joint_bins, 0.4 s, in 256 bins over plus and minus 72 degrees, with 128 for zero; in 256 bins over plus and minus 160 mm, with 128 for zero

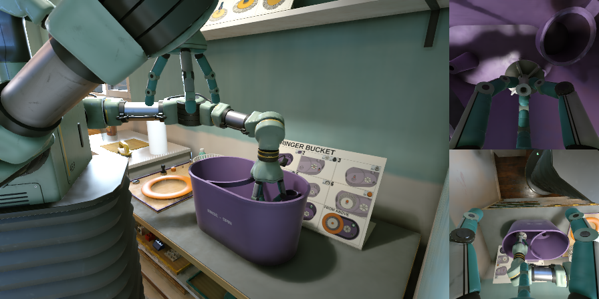R joints 124 31 -76 105 -106 141 120, 361 -129 1280, 0 0 -100, 0 100 0, 142, tips 0 -82 147, 71 41 147, -71 41 147. L joints 90 -1 -98 54 -118 102 -8, 596 -18 948, -1 3 -100, 86 -51 -2, 20, tips 0 18 145, 16 -9 145, -15 -9 145. Torso joints 395. Base. Camera 309 -641 1332, 24 93 -29, 97 -25 -1

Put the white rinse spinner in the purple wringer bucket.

128 128 128 128 128 128 128 255 128 128 128 128 128 128 128 128 128 120 131 127 129 125 120 131 10 128 128 128 128 128 128 128 128 128 127 128 128 128
